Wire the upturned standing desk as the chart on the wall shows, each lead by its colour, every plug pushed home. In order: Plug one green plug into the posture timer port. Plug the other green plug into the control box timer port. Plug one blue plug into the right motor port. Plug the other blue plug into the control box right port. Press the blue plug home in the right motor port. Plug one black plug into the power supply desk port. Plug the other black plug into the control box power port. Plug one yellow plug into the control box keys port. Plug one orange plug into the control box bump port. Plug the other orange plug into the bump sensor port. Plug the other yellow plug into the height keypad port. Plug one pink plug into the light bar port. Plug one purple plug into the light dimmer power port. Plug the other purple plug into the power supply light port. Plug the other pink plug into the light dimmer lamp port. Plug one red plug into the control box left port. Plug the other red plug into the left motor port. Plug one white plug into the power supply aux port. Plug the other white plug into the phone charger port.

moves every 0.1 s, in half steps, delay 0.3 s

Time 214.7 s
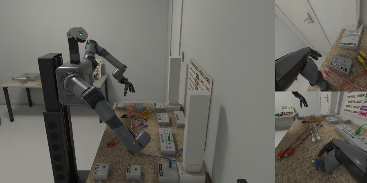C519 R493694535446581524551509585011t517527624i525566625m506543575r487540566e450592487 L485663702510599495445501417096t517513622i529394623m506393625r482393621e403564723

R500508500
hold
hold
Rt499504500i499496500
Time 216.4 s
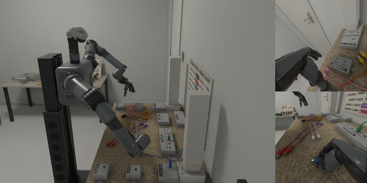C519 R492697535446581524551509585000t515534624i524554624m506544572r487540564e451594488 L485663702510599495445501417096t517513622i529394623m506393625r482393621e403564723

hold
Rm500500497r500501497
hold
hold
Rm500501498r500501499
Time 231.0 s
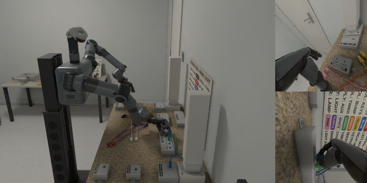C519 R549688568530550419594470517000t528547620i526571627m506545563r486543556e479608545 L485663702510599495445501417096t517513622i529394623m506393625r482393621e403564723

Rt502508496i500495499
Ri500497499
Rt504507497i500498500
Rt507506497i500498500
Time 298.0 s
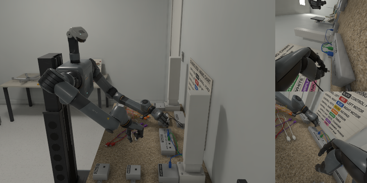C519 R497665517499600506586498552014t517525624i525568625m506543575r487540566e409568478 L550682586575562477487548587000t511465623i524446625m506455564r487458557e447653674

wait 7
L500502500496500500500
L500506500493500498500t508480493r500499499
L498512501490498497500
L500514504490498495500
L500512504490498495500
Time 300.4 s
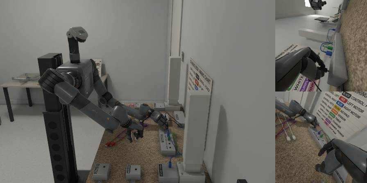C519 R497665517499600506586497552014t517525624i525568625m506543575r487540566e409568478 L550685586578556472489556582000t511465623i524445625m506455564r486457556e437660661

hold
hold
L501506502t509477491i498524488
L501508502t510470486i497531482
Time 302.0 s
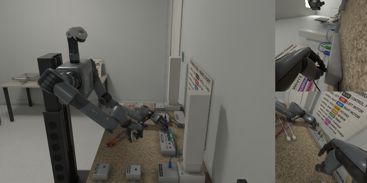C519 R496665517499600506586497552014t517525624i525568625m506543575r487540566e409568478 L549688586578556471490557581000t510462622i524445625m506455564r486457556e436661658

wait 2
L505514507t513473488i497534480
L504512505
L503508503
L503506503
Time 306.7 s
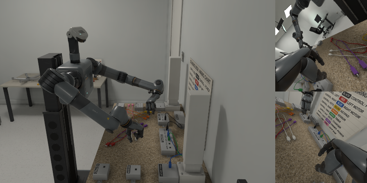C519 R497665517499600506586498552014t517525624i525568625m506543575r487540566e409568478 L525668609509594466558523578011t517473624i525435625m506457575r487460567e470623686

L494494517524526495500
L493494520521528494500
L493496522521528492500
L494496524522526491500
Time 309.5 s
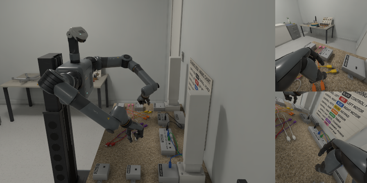C519 R497665517499600506586497552014t517525624i525568625m506543575r487540566e409569478 L520670662537585537578494437011t517473624i525435625m506457575r487460567e478590686

L497558537
L499550520e503522492
L498534507
hold
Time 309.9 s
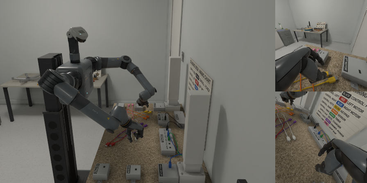C519 R497665517499600506586498552014t517525624i525568625m506543575r487540566e409569478 L519680676537584540569503428011t517473624i525435625m506457575r487460567e476594690

hold
hold
L500500500
hold
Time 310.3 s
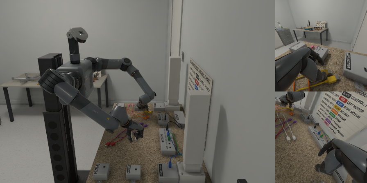C519 R497665517499600506586498552014t517525624i525568625m506543575r487540566e409569478 L519690680537584540570503428011t517473624i525435625m506457575r487460567e476597689

L500504500
L501510502
L501514502
L501516502
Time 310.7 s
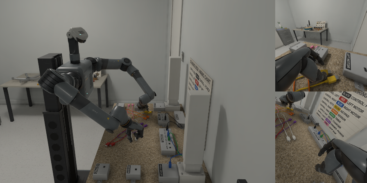C519 R497665517499600506586498552014t517525624i525568625m506543575r487540566e409569478 L519690680537584540570503428011t517473624i525435625m506457575r487460567e476597689

L503518501
L503518501
L501518502
L501514502
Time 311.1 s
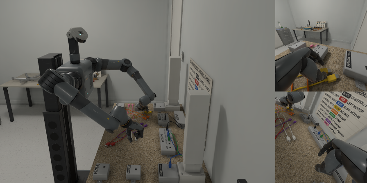C519 R497665517499600506586498552014t517525624i525568625m506543575r487540566e409569478 L519693680537584540570503428011t517473624i525435625m506457575r487460567e476599688

L500506500
hold
L501506502
Lt498501500
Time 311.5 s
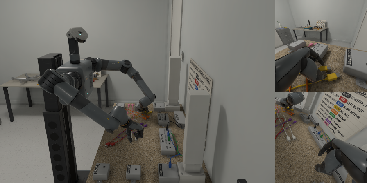C519 R497665517499600506586497552014t517525624i525568625m506543575r487540566e409569478 L519695680538584540570503428009t518471623i525435625m506457575r487460567e477601687

Lt498499500i500501500
Lt499497500i500504500
hold
Lt499496500i500504500
Lt499496500i500504500
Lt499496500i500504500
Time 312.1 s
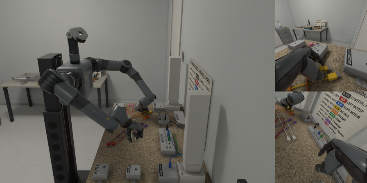C519 R497665517499600506586497552014t517525624i525568625m506543575r487540566e409569478 L519695680538584540570503428008t518471623i525436625m506457575r487460567e477601687

Lt499498499i500502499
Lt499490497i499508497m500500498r500500498
Lt500483494i499515494m500500497r500500497
Lt501480493i499517493m500500497
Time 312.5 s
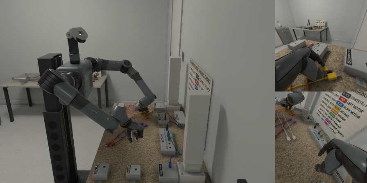C519 R497665517499600506586497552014t517525624i525568625m506543575r487540566e409569478 L519695680538584539569502428005t518469624i525440625m506457575r487460567e477601687

Lm500500497r500500497
L497504503m500500497r500500497
L497500503m500500497r500500497
L497494503m500500497r500500497
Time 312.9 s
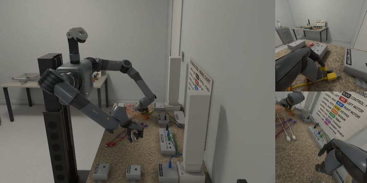C519 R497665517499600506586497552014t517525624i525568625m506543575r487540566e409569478 L520695680538584540570502428002t518468623i525441624m506457572r487460564e477601687

L498486501
L502480499t503487496i499512495m500500497r500499497
L501484497t504493499i499507498m500500497
Lm500500497r500499498
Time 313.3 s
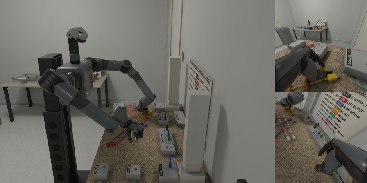C519 R497665517499600506586497552014t517525624i525568625m506543575r487540566e409569478 L519695680538584540570503428002t516467623i525441624m506456569r487460561e476601687

Lt504492498m500499498r500499498
Lr500499499
hold
hold
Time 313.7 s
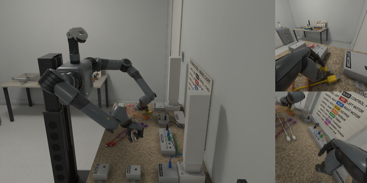C519 R497665517499600506585497552014t517525624i525568625m506543575r487540566e409569478 L519692680537584540570503428003t517468623i525441625m506456565r487458558e476599688

hold
L501488502
L503476503
L508464505
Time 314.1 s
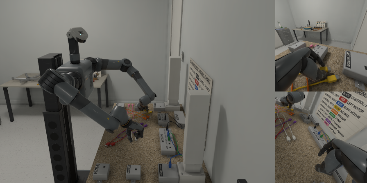C519 R497665517499600506586498552014t517525624i525568625m506543575r487540566e409569478 L519692680537584540570503428003t517468623i525441625m506455564r486458557e476599688

L514456508
L519446510
L521440511499500496500
L521440509495500493500
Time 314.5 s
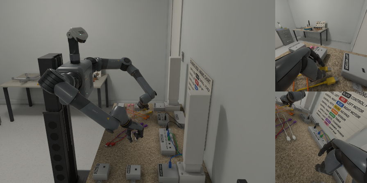C519 R497665517499600506586498552014t517525624i525568625m506543575r487540566e409569478 L520689681537584540569503428003t517468623i525441625m506455564r486458557e476596689

L519440510491500493500
L518438508489500489500
L518438508489498487500
L517438506487498488500
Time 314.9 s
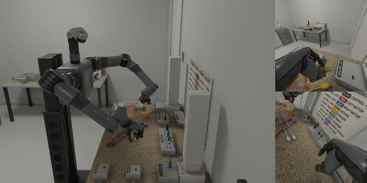C519 R497665517499600506586498552014t517525624i525568625m506543575r487540566e409569478 L524675683539584538569500428003t518468623i525441625m506455564r486458557e474588693

L515436505486498486500
L513438506486498486500
L515438505486498486500
L514438503485498484500
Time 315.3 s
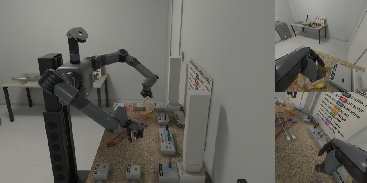C519 R497665517499600506586498552014t517525624i525568625m506543575r487540566e409569478 L529662684546583531569488429003t518468623i525441625m506455564r486458557e469580700

L511436502485498484500
L510436503486496486500
L510434503485496484500
L509434501485498484500
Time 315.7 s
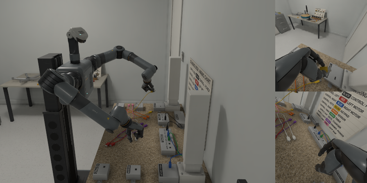C519 R497665517499600506586498552014t517525624i525568625m506543575r487540566e409569478 L532649685555580522568472432003t518468623i525441625m506455564r486458557e462574706

L509434501485498484500e470474516
L508434499486496486500
L507436497486496486500
L507438497486496486500
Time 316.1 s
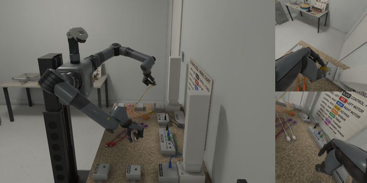C519 R497665517499600506586498552014t517525624i525568625m506543575r487540566e409569478 L534635685563576515566458438003t518467623i525440625m506455564r486458557e455569710

L508436499485496484500
L506434500485496484500
L503434497486496486500
L504436494486496486500
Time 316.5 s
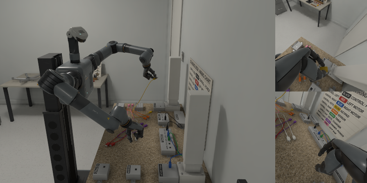C519 R497665517499600506586498552014t517525624i525568625m506543575r487540566e409569478 L535621685571570509562444445003t518467623i525440625m506455564r486458557e449565713

L504438494488494485500
L504438494489494487500t503493498i499509497
L504436494487496488500
L505438496487496488500
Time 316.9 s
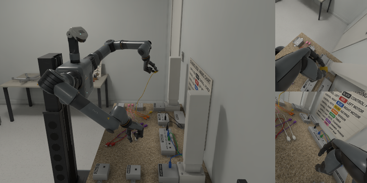C519 R497665517499600506586498552014t517525624i525568625m506543575r487540566e409569478 L537607684578563504557432453003t518467623i525440625m506455564r486458557e444563715

L505438496489494487500
L503436492489494487500
L501440487489496489500e494484496
L501458485493496492500
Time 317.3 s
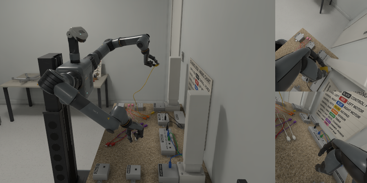C519 R497665517499600506586498552014t517525624i525568625m506543575r487540566e409569478 L538593683583555502552423462003t519468623i525441625m506455564r486458557e442561716

L501478485495496493500
L501502491
L500518496
L500516500
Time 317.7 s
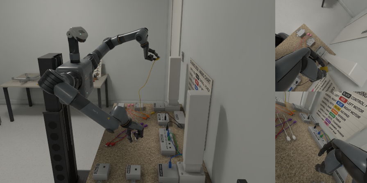C519 R497665517499600506586498552014t517525624i525568625m506543575r487540566e409569478 L538581680587549501547417470003t519468623i525441625m506455564r486458557e441559715

hold
hold
hold
hold
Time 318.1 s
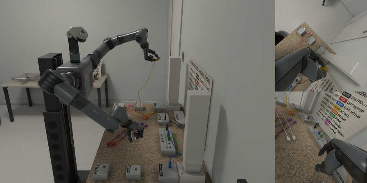C519 R497665517499600506586498552014t517525624i525568625m506543575r487540566e409569478 L538583679588548501546416471003t519468623i525441625m506455564r486458557e441559715

hold
hold
hold
hold
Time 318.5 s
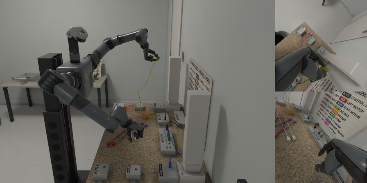C519 R497665517499600506586497552014t517525624i525568625m506543575r487540566e409569478 L538583679588547501546416471003t519468623i525441625m506455564r486458557e441559715

hold
hold
hold
hold
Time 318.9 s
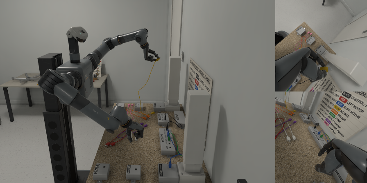C519 R497665517499600506586498552014t517525624i525568625m506543575r487540566e409569478 L538583679588548501546416471003t519468623i525441625m506455564r486458557e441559715

hold
hold
Lt498494499
Lt498494498i500504498
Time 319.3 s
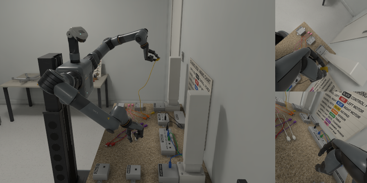C519 R497665517499600506586498552014t517525624i525568625m506543575r487540566e409569478 L538583679588548501546416471003t519468623i525441625m506455564r486458557e441559715

Lt497503502i500497503m500501511r500502510
Lt498501502i500498503
Li500500502
Lt500496501i500504500
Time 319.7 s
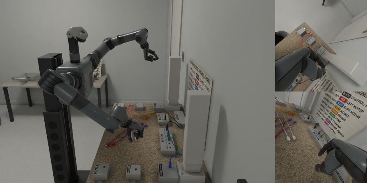C519 R497665517499600506586498552014t517525624i525568625m506543575r487540566e409569478 L538583679588548501546416471000t518460622i524448622m506455564r486458557e441559715

L499498496498500501500t501497500
L498494488496498501500t501491497i499511496m500500499r500500499
L495488476493496503500t502486495i499515494m500500497r500500497
L495480464488496502500t502480492i498520491
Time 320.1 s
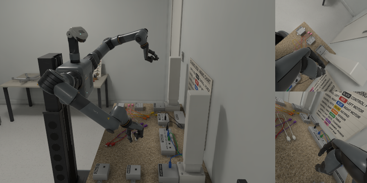C519 R497665517499600506586498552014t517525624i525568625m506543575r487540566e409569478 L538583679588548501546416471000t517461624i524447625m506457575r487460566e441559715

L494476455486494503500t503480492i498519490m500500497r500500497
L491472448484494504500t503489496i499511495m500500497r500500497
L491472443482494503500t503494498i499505498m500500497r500500497
L491470443482492503500t505481492i499518491m500500497r500500497
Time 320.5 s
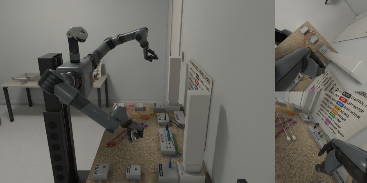C519 R497665517499600506586498552014t517525624i525568625m506543575r487540566e409569478 L537581674587549501548415477000t515458623i524451625m506456572r487459564e443558714

L492472445482492505500m500500497r500500497
L490474446482494505500t505481493m500500497
L490476446482494503500m500500497r500499498
L489476444482494503500e512486480
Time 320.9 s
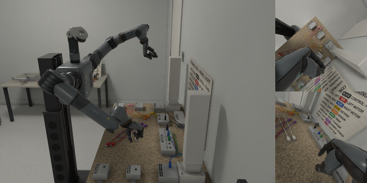C519 R497665517499600506586498552014t517525624i525568625m506543575r487540566e409569478 L535575662586551499551414490000t514457623i524451625m506456569r487459560e448556709

L488476442482494503500t505487495i499514493m500499498r500499499
L488476440481494501500t505489496i499512495m500499500r500499500
L487478439481494501500t505488495i499513494
L488480440482496503500t505488496
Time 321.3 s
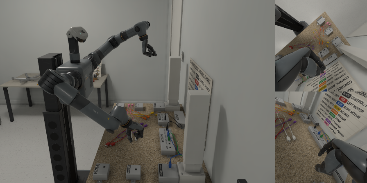C519 R497665517499600506586498552014t517525624i525568625m506543575r487540566e409569478 L533571652584553497554416503000t513456622i524451624m506456565r487459558e452553705

L488482442480496503500t504496499i500505498m500500502r500501502
L487484443480494503500t505488496i499513495
L484484442482494503500t505487495i499514494r500500501
L486482441481496501500t504487495i499514494
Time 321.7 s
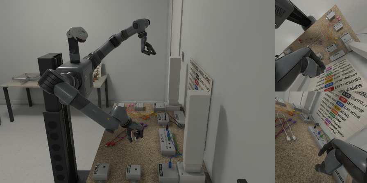C519 R497665517499600506586497552014t517525624i525568625m506543575r487540566e409569478 L529565637584554493555418518000t514456623i524451624m506455565r487458558e456551700

L488484440481496501500t504495499i500506498
L489486444483494500500t504497500i500503499m500501502r500501502
L489486450485496501500t504498500i500502499m500501504r500501503
L490488459487498501500t503500500i500499500m500501505r500501504
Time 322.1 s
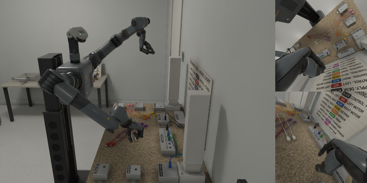C519 R497665517499600506586498552014t517525624i525568625m506543575r487540566e409569478 L526562624583555488556423532000t514456623i524451624m506455567r487458559e459550696

L492492467489498500500m500500504r500501504
L493496477492498501500m500500503r500500504
L494496485494498500500m500500503r500500503
L497498493
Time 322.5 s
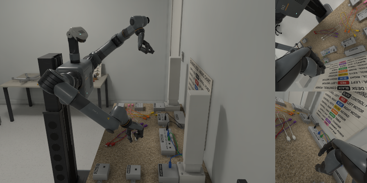C519 R497665517499600506586498552014t517525624i525568625m506543575r487540566e409569478 L524559613583554485555428542000t514459624i524451624m506457570r487459562e462549691

hold
hold
hold
hold
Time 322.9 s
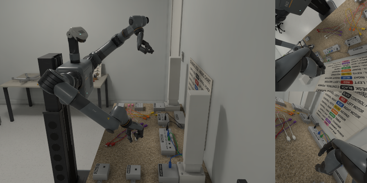C519 R497665517499600506586498552014t517525624i525568625m506543575r487540566e409569478 L523559609583554484555430546000t514460624i524451624m506457574r487460566e462549690

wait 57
Lt502497499
hold
Lt503496499i500501500
Lt503493499i500503499m500500499
Lt503490497i499507497m500500498r500500498
Lt503492498i500506498m500500497r500500497
Li499507497
Lt503490497i499510496m500500497r500500497
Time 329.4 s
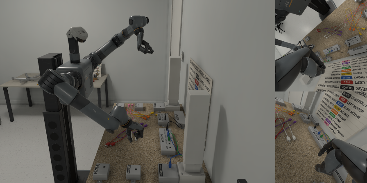C519 R497665517499600506586498552014t517525624i525568625m506543575r487540566e409569478 L523559609583554484555430546000t515458624i524450625m506457574r487460566e462549690

Lt503494498i499506497r500500499
Lt504490497i499510496r500499498
Lm500500498
Lt504487495i499513494m500499498r500499498
Lt504494498i500506497
Li499507497m500500501r500500501
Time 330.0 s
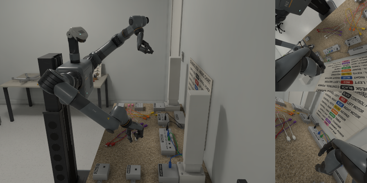C519 R497665517499600506586498552014t517525624i525568625m506543575r487540566e409569478 L523559609583554484555430546000t514456623i524450625m506457570r487459562e462549690

Lt505487495i499513494m500501500r500501500
Lt505485494i499516493m500500499r500500499
Li499515493m500500497r500499498
Lt505487495r500499498
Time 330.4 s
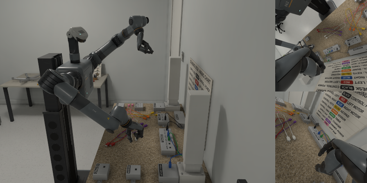C519 R497665517499600506586498552014t517525624i525568625m506543575r487540566e409569478 L523559609583554484555430546000t514456623i524450624m506456569r487459561e462549690

Li499513494m500500498
Li499513494
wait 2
Lt505488496
hold
Li499512495
Lt505490497i499510496
Lt505495498i500506497m500500501
Lt504502501i500498501m500500504r500501503
Lm500500506r500501505
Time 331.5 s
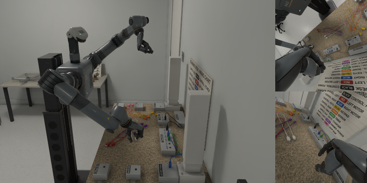C519 R497665517499600506586498552014t517525624i525568625m506543575r487540566e409569478 L523559609583554484555430546000t513455623i524452624m506456565r487458559e462549690

Lm500500506r500501506
Lm500500505
Lr500501503
Lm500500502
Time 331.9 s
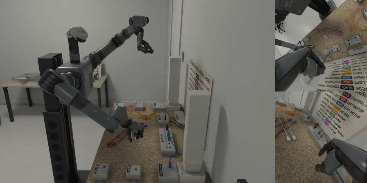C519 R497665517499600506586498552014t517525624i525568625m506543575r487540566e409569478 L523559609583554484555430546000t513459624i524452624m506456568r487459560e462549690

hold
hold
hold
hold
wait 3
